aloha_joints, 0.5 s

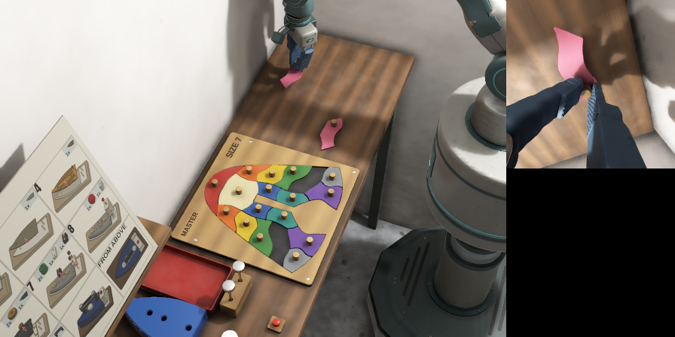R joints 10 39 106 -3 32 123, 572 -98 55, 4 -4 -100, 77 -64 5, 13. Torso joints 173. Camera 76 1197 1336, 28 -56 -78, -92 -39 -5
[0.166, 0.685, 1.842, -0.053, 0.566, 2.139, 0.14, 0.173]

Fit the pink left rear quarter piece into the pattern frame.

[-0.029, 0.655, 1.908, -0.047, 0.522, 2.228, 0.11, 0.173]
